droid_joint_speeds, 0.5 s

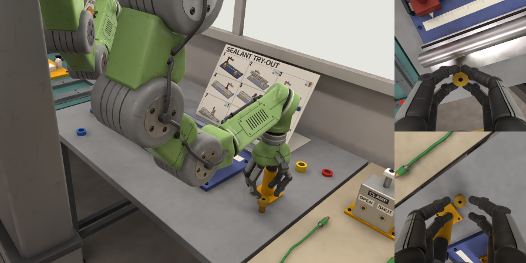R joints -7 -22 50 70 41 -121 -103, 435 -154 77, 0 -1 -100, -88 48 0, 33, tips 18 -25 146, 18 24 147, -18 24 147, -18 -24 146. L joints 49 15 20 77 121 146 145, 386 552 159, 0 0 -100, -29 -96 0, 1, tips 19 8 145, 18 -9 145, -18 -10 145, -18 12 145. Torso joints 845. Base. Camera -244 -629 693, 58 65 -49, 76 -65 5

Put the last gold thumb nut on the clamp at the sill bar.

[-0.01, 0.08, -0.16, -0.07, -0.13, 0.23, -0.12, 0.75, 0.000, -0.003, 0.002, 0.000, 0.011, 0.002, 0.000, 0.011, 0.002, 0.000, -0.009, 0.003, 0.00, 0.00, 0.00, 0.00, 0.00, 0.00, 0.00, 1.00, 0.000, 0.000, 0.000, 0.000, 0.000, 0.000, 0.000, 0.000, 0.000, 0.000, 0.000, 0.000, 0.000, 0.000, 0.000, 0.000]
